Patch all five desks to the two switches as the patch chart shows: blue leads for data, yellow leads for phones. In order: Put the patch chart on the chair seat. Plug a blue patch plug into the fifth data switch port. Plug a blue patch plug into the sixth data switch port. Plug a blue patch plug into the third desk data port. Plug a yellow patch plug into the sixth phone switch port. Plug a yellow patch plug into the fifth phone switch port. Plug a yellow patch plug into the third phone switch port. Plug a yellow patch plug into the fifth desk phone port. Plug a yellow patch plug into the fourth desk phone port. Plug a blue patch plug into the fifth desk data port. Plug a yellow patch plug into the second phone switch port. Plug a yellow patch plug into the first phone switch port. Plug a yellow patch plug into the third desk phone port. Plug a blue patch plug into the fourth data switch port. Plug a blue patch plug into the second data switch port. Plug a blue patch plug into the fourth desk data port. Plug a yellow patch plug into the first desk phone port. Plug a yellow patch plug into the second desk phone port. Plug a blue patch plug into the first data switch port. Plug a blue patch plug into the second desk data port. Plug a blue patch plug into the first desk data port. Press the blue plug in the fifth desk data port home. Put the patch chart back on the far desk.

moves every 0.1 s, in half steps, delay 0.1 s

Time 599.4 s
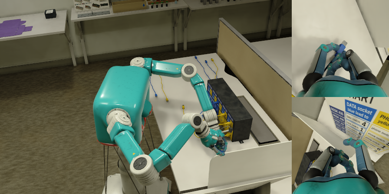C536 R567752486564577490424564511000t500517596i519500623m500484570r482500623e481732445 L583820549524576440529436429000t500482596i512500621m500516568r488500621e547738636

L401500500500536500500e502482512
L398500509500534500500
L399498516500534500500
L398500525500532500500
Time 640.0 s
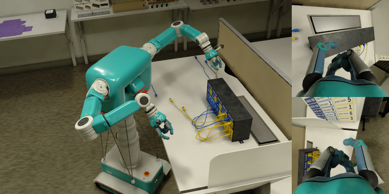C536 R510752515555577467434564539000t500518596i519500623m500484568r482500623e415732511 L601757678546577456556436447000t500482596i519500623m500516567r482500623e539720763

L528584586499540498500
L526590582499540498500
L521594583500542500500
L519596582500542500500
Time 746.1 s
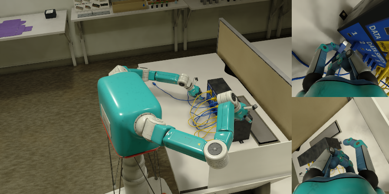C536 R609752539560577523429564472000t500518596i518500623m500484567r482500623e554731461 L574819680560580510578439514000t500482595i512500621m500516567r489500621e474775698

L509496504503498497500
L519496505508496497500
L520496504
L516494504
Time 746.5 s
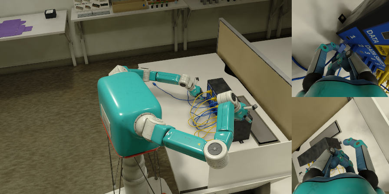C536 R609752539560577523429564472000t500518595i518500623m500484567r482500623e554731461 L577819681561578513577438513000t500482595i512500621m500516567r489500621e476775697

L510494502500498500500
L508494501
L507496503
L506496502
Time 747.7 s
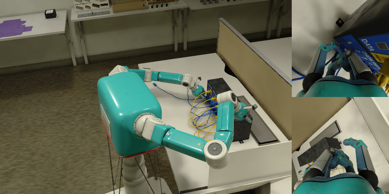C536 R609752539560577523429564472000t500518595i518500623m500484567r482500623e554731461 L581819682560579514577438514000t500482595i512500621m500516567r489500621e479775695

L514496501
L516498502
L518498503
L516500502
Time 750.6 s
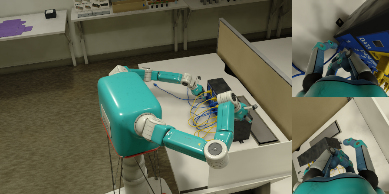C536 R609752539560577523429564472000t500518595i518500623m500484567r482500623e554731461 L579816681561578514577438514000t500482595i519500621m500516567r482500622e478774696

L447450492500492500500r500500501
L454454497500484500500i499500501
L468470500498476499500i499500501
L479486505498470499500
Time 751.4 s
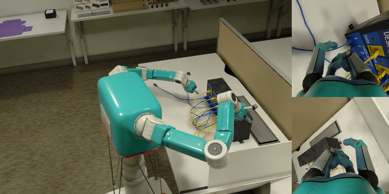C536 R609752539560577523429564472000t500518595i518500623m500484567r482500623e554731461 L564806683553578533568438539000t500482595i518500623m500516567r482500623e472774700

L443504540501452498500e485494511
L434502547500448500500e483470526
L429500550500446500500e484456530
L424504552500444500500e482452529
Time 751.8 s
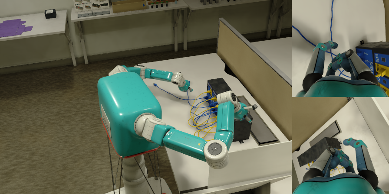C536 R609752539560577523429564472000t500518595i518500623m500484567r482500623e554731461 L551808692538578550549437561000t500482596i518500623m500516567r482500623e469772702

L425504554500444500500e482448529
L426504557500446500500e481450527
L425502559500446500500e480448524
L424504558500446500500e480444522
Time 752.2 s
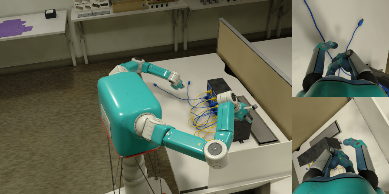C536 R609752539560577523429564472000t500518595i518500623m500484567r482500623e554731461 L534809705515577561520437575000t500482595i518500623m500516567r482500623e465762709

L421506559501446498500e473456520
L420508563503446499500
L411508568502446501500
L406508571500450500500
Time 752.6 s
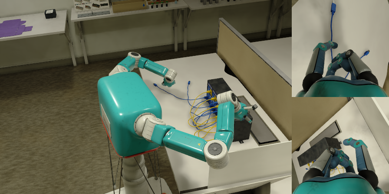C536 R609752539560577523429564472000t500518595i518500623m500484567r482500623e554731461 L516812718490577563488436576000t500482595i518500623m500516567r482500623e459753713

L417516564500460500500
L434526554500472500500
L460530536500484500500
L484528519
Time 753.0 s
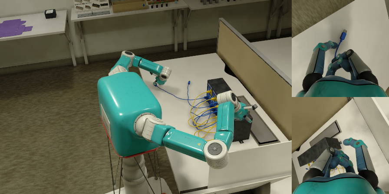C536 R609752539560577523429564472000t500518596i518500623m500484567r482500623e554731461 L499817731473577558468436570000t500482596i518500623m500516567r482500623e447751715

L495516507
hold
hold
hold
L500506522
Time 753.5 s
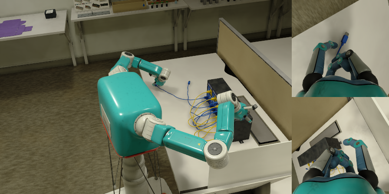C536 R609752539560577523429564472000t500518595i518500623m500484567r482500623e554731461 L498820733473577558467436569000t500482595i518500623m500516567r482500623e446753715

L501516541
L492522542
L481522531500502500500
L482516519
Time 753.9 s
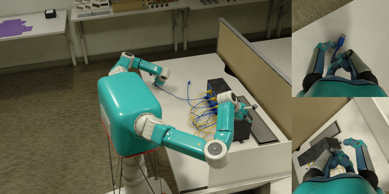C536 R609752539560577523429564472000t500518595i518500623m500484567r482500623e554731461 L498823739473577558468436570000t500482596i518500623m500516567r482500623e446754715

L489510511
L496504505
L500500500
hold
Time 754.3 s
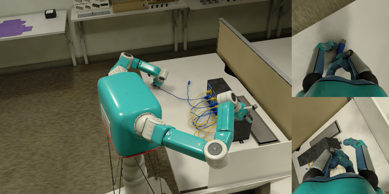C536 R609752539560577523429564472000t500518595i518500623m500484567r482500623e554731461 L496827742473577558468436570000t500482595i518500623m500516567r482500623e445754715

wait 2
Li491500498r508500499
Li486500493r513500494
Li486500493r513500493
Li486500492r514500492
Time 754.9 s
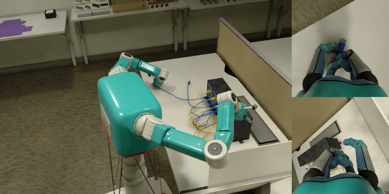C536 R609752539560577523429564472000t500518595i518500623m500484567r482500623e554731461 L496827742473577558468436570000t500482596i512500621m500516567r487500622e445755715

Li486500492r514500492
hold
hold
Li487500492
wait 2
L502472494500502500500
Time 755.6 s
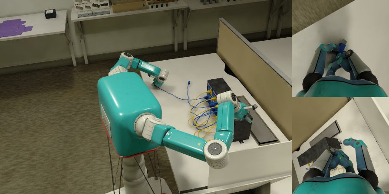C536 R609752539560577523429564472000t500518595i518500623m500484567r482500623e554731461 L496827742473577558468436570000t500482595i511500620m500516567r488500620e445755715

L510446487500508500500
L534432462500524500500
L561430438500542500500
L573434423500550500500e525478501
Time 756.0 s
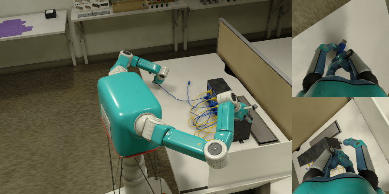C536 R609752539560577523429564472000t500518595i518500623m500484567r482500623e554731461 L500818738479577560474436572000t500482596i511500620m500516567r488500620e444750715

L577440418500554500500e532482500
L576444416500554500500e537488497
L575444413500552500500
L572444408500552500500
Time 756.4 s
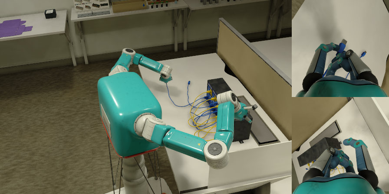C536 R609752539560577523429564472000t500518595i518500623m500484567r482500623e554731461 L517805721503577564504436577000t500482595i511500620m500516567r488500620e451747715

L569448407500552500500
L568450404500552500500
L566454401500552500500
L567462400498552499500e556492483
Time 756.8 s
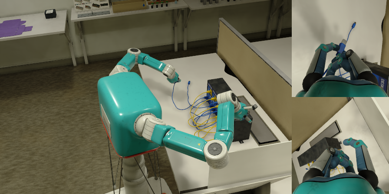C536 R609752539560577523429564472000t500518595i518500623m500484567r482500623e554731461 L533794701528577558534436569000t500482595i511500620m500516567r488500620e461746713

L570470398498552499500
L570478398500554500500
L567486400500554500500
L566496408498554499500
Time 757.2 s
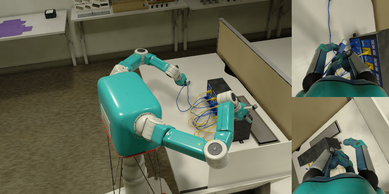C536 R609752539560577523429564472000t500518595i518500623m500484567r482500623e554731461 L549788678548577543558436551000t500482595i511500620m500516567r488500620e474746709

L565506416498554499500
L562514434497554501500
L561520455497552503500e520502486
L561528477497544503500e518502488
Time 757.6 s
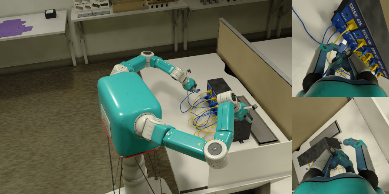C536 R609752539560577523429564472000t500518595i518500623m500484567r482500623e554731461 L564790660560578520574437524000t500482595i511500620m500516567r488500620e484748703

L557532490497532503500
L548526499497518501500
L535516505
L517506505
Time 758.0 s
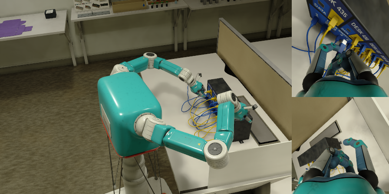C536 R609752539560577523429564472000t500518595i518500623m500484567r482500623e554731461 L576797656561579503579439506000t500482596i511500620m500516567r488500620e488750700

L504498501500500500500
hold
hold
L509498506502498494500
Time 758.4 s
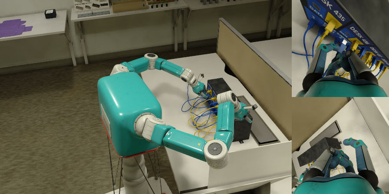C536 R609752539560577523429564472000t500518595i518500623m500484567r482500623e554731461 L579798656561579502579439506000t500482595i511500620m500516567r488500620e489750699

L516498508504498489500
L515498506504498491500
L511496504
L510496502
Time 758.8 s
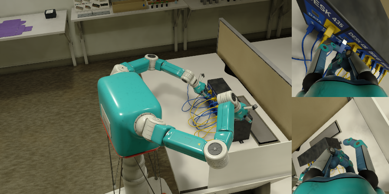C536 R609752539560577523429564472000t500518595i518500623m500484567r482500623e554731461 L582798658565576505576435505000t500482596i511500620m500516567r488500620e489752698

L510496502
L508496501
L506494502
L504494501
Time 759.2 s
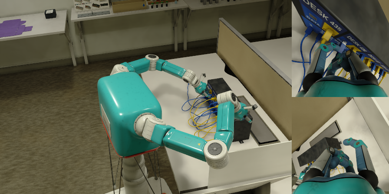C536 R609752539560577523429564472000t500518595i518500623m500484567r482500623e554731461 L584798658565576505576435505000t500482595i511500620m500516567r488500620e490752697

L502496501
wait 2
L504496501
L506496500
L508496501
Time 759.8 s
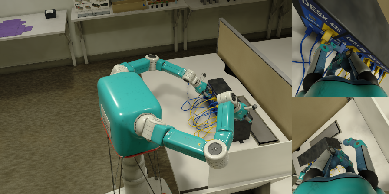C536 R609752539560577523429564472000t500518595i518500623m500484567r482500623e554731461 L584798658565576505576435505000t500482595i511500620m500516567r488500620e491752697

L509498504
L511498504
L514498503
L516498504
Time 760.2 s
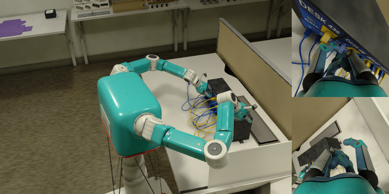C536 R609752539560577523429564472000t500518595i518500623m500484567r482500623e554731461 L586798659565576505576435505000t500482595i511500619m500516567r488500620e491752696

L516498502
L510498502
hold
L496496499
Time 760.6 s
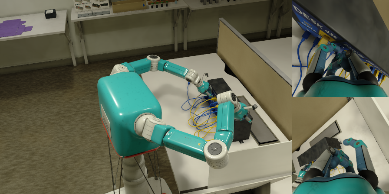C536 R609752539560577523429564472000t500518595i518500623m500484567r482500623e554731461 L588798659565576505576435505000t500482595i510500619m500516567r489500620e493752695

L490494498
L490496498
hold
hold
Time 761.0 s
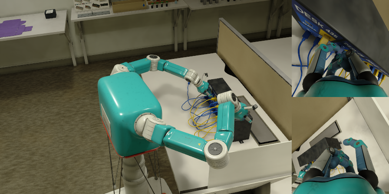C536 R609752539560577523429564472000t500518595i518500623m500484567r482500623e554731461 L588798659565576505575435505000t500482596i511500620m500516567r488500621e492752696

hold
Li502500498r498500499
Li507500499r493500499
Li507500499r493500499
Li507500499r493500499
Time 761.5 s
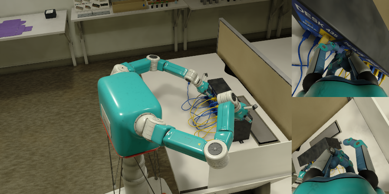C536 R609752539560577523429564472000t500518595i518500623m500484567r482500623e554731461 L587798659565576505576435505000t500482595i513500619m500516567r486500620e492752696

Li505500502r497500502
Li501500503r500500503
Li498500502r504500501
Li499500502r507500501
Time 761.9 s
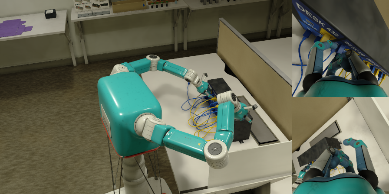C536 R609752539560577523429564472000t500518595i518500623m500484567r482500623e554731461 L587798659565576505576435505000t500482596i520500620m500516567r480500621e492752696

Li499500501
Li500500501r500500501
Li499500501r497500501
hold
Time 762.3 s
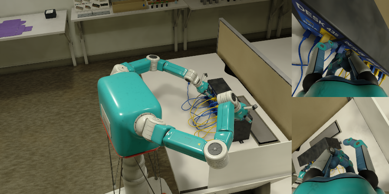C536 R609752539560577523429564472000t500518595i518500623m500484567r482500623e554731461 L587798659565576505576435505000t500482595i519500622m500516567r485500622e492752696

L496494499
L478484496
L455474495r499500500
L432466508500492500500e463478533
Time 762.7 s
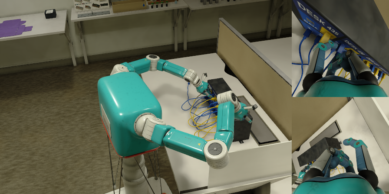C536 R609752539560577523429564472000t500518595i518500623m500484567r482500623e554731461 L585797659565576505576435505000t500482595i518500623m500516567r483500623e491751697

L421466525500482500500
L438480560500470500500
L462498591499458502500
L477512603499450502500
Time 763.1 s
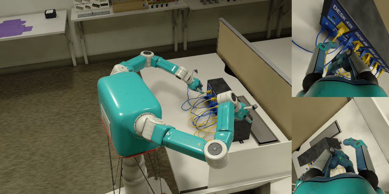C536 R609752539560577523429564472000t500518596i518500623m500484566r482500623e554731461 L571792665564576513574435515000t500482595i518500623m500516567r482500623e481748704

L482522596500448500500
L483526588500450500500e490506505
L482528585500450500500e496508500
L481528583502450501500
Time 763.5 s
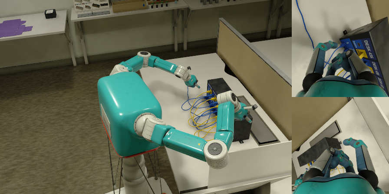C536 R609752539560577523429564472000t500518595i518500623m500484567r482500623e554731461 L566797689553576538562435545000t500482595i518500623m500516567r482500623e476750707

L479532580499450502500
L482534585500450500500
L482534590500450500500
L478532599500454500500
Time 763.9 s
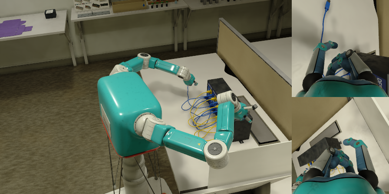C536 R609752539560577523429564472000t500518595i518500623m500484567r482500623e554731461 L562804706537577553544436563000t500482596i518500623m500516567r482500623e477753706

L476532605500460500500
L483534594500470500500
L491536572501482498500
L496536543503492499500
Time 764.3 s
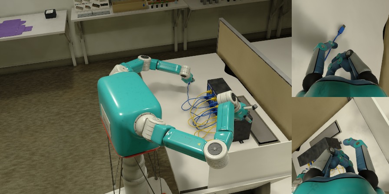C536 R609752539560577523429564472000t500518595i518500623m500484567r482500623e554731461 L558812727519577561523436573000t500482595i518500623m500516567r482500623e477757705

L498528523
L501514509500500500500
hold
hold
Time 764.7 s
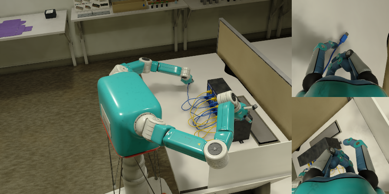C536 R609752539560577523429564472000t500518595i518500623m500484567r482500623e554731461 L557819734517577562521436574000t500482595i518500623m500516567r482500623e478760703

hold
L505508515
L513520533
L513524537
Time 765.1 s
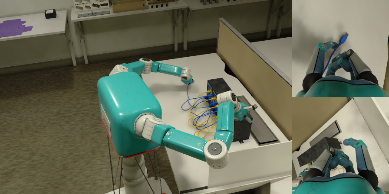C536 R609752539560577523429564472000t500518595i518500623m500484566r482500623e554731461 L558821736517577562521436574000t500482595i518500623m500516567r482500623e479760703

L511522532500502500500
L506516522
L501510513
L500504504
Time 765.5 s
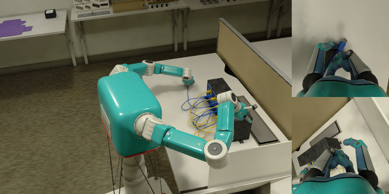C536 R609752539560577523429564472000t500518595i518500623m500484567r482500623e554731461 L561826743517577562521436574000t500482595i518500623m500516567r482500623e483763699

hold
hold
L498496499
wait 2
L499498502
hold
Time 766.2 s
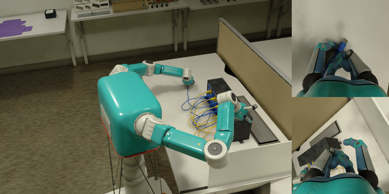C536 R609752539560577523429564472000t500518595i518500623m500484567r482500623e554731461 L561827743517577562521436574000t500482595i518500623m500516567r482500623e483763698

hold
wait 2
L498494499
hold
L498494499
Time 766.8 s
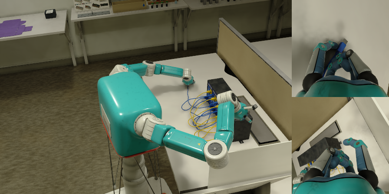C536 R609752539560577523429564472000t500518595i519500623m500484567r482500623e554731461 L561827743518577562521436574000t500482596i518500623m500516567r482500623e484763698

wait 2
Li491500498r510500498
Li486500493r514500493
Li486500493r514500493
Li486500492r514500492
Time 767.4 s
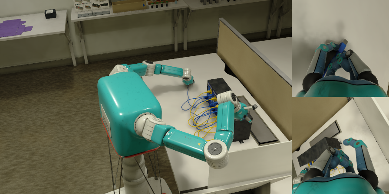C536 R609752539560577523429564472000t500518595i518500623m500484567r482500623e554731461 L561827743517577562521436574000t500482595i512500621m500516567r488500621e483763698

Li486500492r514500492
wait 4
L499472497
L498446489500504500500
L493430458501516498500
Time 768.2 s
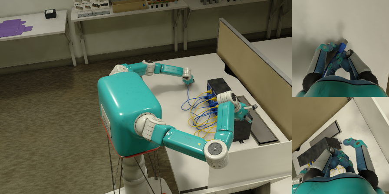C536 R609752539560577523429564472000t500518595i518500623m500484567r482500623e554731461 L561823743518577562521436574000t500482595i512500621m500516567r488500621e483762699

L486428426500528500500
L482430409500536500500
L484436404500540500500e458460531
L486442398500542500500
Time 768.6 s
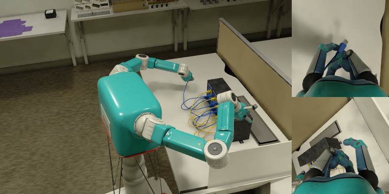C536 R609752539560577523429564472000t500518595i518500623m500484567r482500623e554731461 L558809727531576557536435567000t500482595i512500621m500516567r488500621e473755707

L491446396499546502500
L493452396499548502500
L496458400497548501500
L504466407497550501500
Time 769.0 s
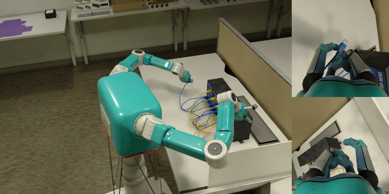C536 R609752539560577523429564472000t500518595i518500623m500484567r482500623e554731461 L557799704548577543557436551000t500482596i512500621m500516567r488500621e467748711

L518474417497550501500
L530488428497548503500e517490496
L542500437494546504500
L551508447497538503500
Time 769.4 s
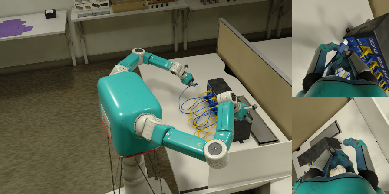C536 R609752539560577523429564472000t500518595i518500623m500484567r482500623e554731461 L562795686558578522573438528000t500482595i512500621m500516567r488500621e468746711

L554512457497528501500
L545510473497516501500
L533508487
L517502496
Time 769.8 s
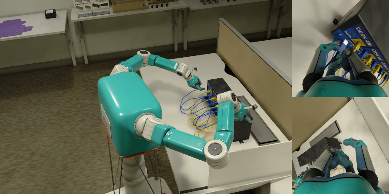C536 R609752539560577523429564472000t500518595i518500623m500484567r482500623e554731461 L573798678560580509578440516000t500482596i512500621m500516567r488500621e476748707

hold
hold
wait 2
L507496503501502496500
L517496505505502493500
